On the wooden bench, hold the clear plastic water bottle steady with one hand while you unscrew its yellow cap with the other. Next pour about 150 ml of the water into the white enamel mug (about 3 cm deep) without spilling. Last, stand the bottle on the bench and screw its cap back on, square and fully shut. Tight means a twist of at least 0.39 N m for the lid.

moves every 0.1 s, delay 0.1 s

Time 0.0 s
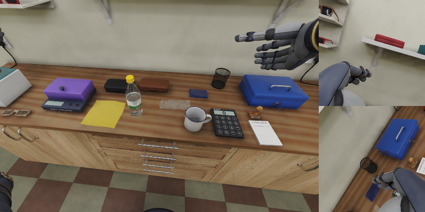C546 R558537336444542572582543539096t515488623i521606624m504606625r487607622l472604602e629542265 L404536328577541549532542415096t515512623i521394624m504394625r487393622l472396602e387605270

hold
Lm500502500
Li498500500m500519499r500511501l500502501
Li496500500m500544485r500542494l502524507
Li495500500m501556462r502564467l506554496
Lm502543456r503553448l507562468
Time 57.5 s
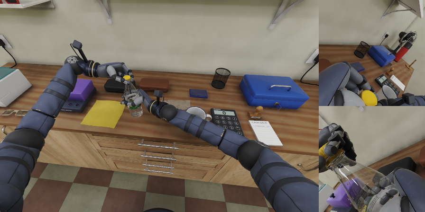C546 R460608362401515495494493600011t518523622i522554622m504543623r488550619l472561609e572602293 L472581359571530437433501426000t517467622i518449622m506454560r490457556l478458551e402593299

Ri498481491 L501499498499521502500
L501499498500519502500
L501498498500518501500i507532479
L501498498500515501500t502462480i506529483m500500504r500499500
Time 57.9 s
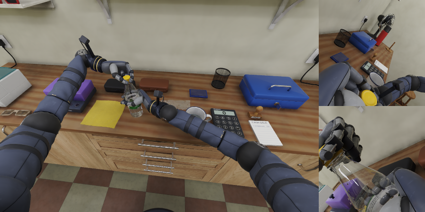C546 R460608363401515496495493600010t518523622i521553621m504543623r488550619l472560609e572603292 L471581358551530420415501447000t518467622i518449622m506455558r490457556l478458551e413586309

L501498498500510501500t501466483i505525486
L501498498500506501500t502462479i506529482
Lt503458476i507533478
L500499498
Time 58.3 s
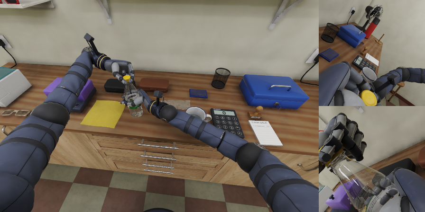C546 R460608363401515497496492600010t518523622i520552621m504543623r488550619l472560609e572604292 L471581358541530414410501457000t517467622i517448622m506455558r490457556l478458551e419581313

Lt502463480i506529482m500500502
L500499500500499501500t500483494i502513494
L499499501500496501500t500501500i500499500m500500501
L498499501500497501500t500502500i500498500
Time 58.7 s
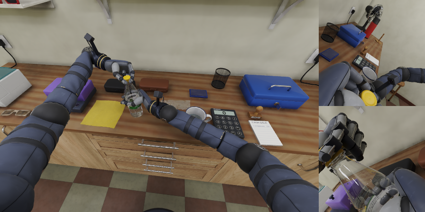C546 R460608363401515497496492600010t518523622i520552621m504543623r488550619l472560609e571604292 L471581358542530414410501456001t517467622i517449622m506455558r490457556l478458551e418582313

L498499502t500502499i500497500
L498499504t501501499i500497500
L497500505t500509501i499486502m500500504r500502504l500501503
L497501505t498520501i498472502m500502509r500501503
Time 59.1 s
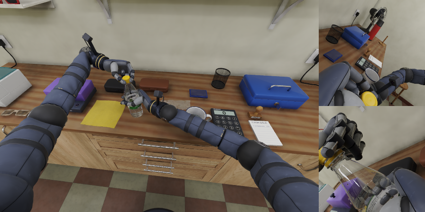C546 R459608362401515495494492600010t518523622i520552621m504543623r488550619l472560609e572602293 L470581359545530416412500453008t517472623i517444623m506455559r490457556l478458551e417582313

L497501504t497521501i498469501m500501507r500502507l501502506
Ri499483493l501496499 L498500503t498512500i499484500m500502508r500500504l500501504
L498500503t499501500i500498500m500500506r500500504l500500503
Lm500500506r500500502l500500502
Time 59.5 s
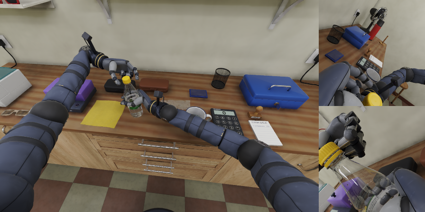C546 R459608362401515495493492599010t517522622i521552621m504543623r488550619l472560609e572602293 L469581361544531416411500454042t515492624i515414625m506456568r490459562l478460556e418580314

L499501501t500497501r500500502
hold
Lt500499500m500500501r500500502l501500501
Lt500503500i500496500r500501501
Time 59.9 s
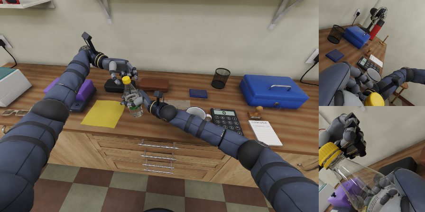C546 R459608362401515495493492599010t517522622i522553621m504543623r488550619l473560609e572602293 L468581361544531416411500454037t515489624i515418625m506457574r490459564l478460558e419579314

Ri498481492l501497499 L498497502500496500500t500507500i500493500
L495493505500492500500r500501501l500501501
L488488509500488500500i500496500
Rt502539486i500482492 L483484512500485500500
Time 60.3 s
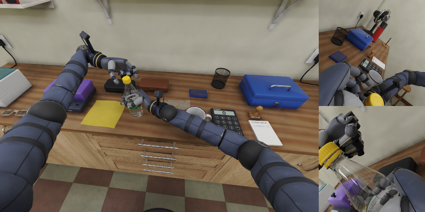C546 R459608362401515495494492599010t517522622i520553622m504543623r488550619l473560609e572602293 L467580362549531418414500449045t515494625i515412625m506457574r490459565l479460559e416580313

L476480515500484500500
L472478516500483500500
L469477516500484500500e477489491
L467477516500485500500
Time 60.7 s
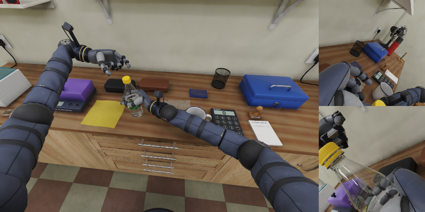C546 R459608362401515495493492599010t517523622i520553621m504543623r488550619l472560609e572602293 L459571369566531432428500430047t515496625i515411625m506457574r490460566l479461560e408579310

L470479514500488499500
L474483512500490499500
L480487509500493500500
L485491506500495500500
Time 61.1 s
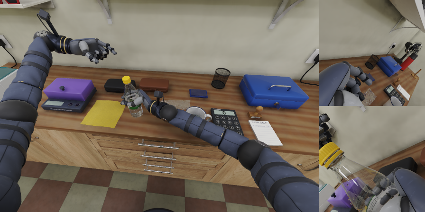C546 R459608362401515495493492599010t517523622i520553621m504543623r488550619l472560609e572602293 L446563376578530445443500418047t515496625i515411625m506457574r490460566l479461560e401573308

L493495503500497500500
L498499502
L500500501
hold
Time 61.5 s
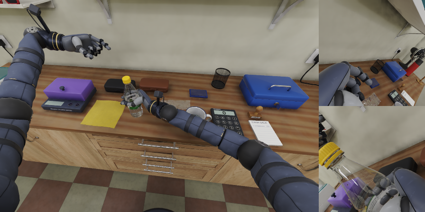C546 R459608362401515495493492599010t517523622i520553621m504543623r488550619l472560609e572602293 L442560378581531450447500415047t515496625i515411625m506457574r490460566l479461560e400571307

R500501500t502536488i500486494m501494496l501498500
Rt503532491i500493498
Rt500507502i500521504m499515504r499510503l500501500
Rt502473503i501553498m498550505r498536504l497511501
